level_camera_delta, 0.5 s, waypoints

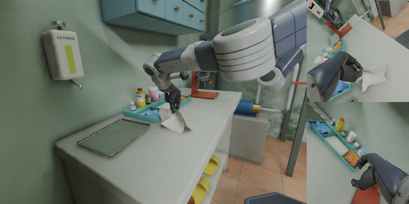R 316 160 951, -13 99 5, -93 -13 35, 42, tips 15 18 124, 24 75 125, 6 75 125, -10 40 66, -22 39 60. L 82 233 629, 0 100 0, -57 0 -82, 0, tips 15 -39 124, 23 -51 125, 2 -47 125, -11 -43 56, -22 -42 51. Base. Camera 312, -2 29 96, 100 5 0

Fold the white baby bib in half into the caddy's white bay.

R500500500500500500501t500500500i500500500m500500500l500500499 L518453537500462500500t502481492i497510496m503509495r500500500l501500501 B500500500
